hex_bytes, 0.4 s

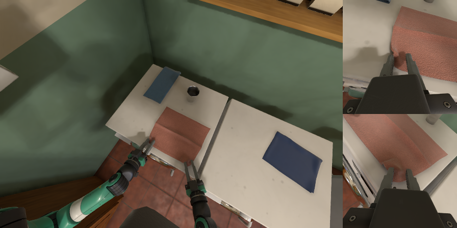R 91 648 -26, -12 54 84, 92 -25 30, 26. L -117 648 87, 36 57 74, 93 -25 -27, 25. Base. Camera 669, 0 93 36, 100 0 0

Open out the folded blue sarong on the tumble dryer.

99C92366C69C7AB9DBAD99F78836BA7898D6932AE2800800800
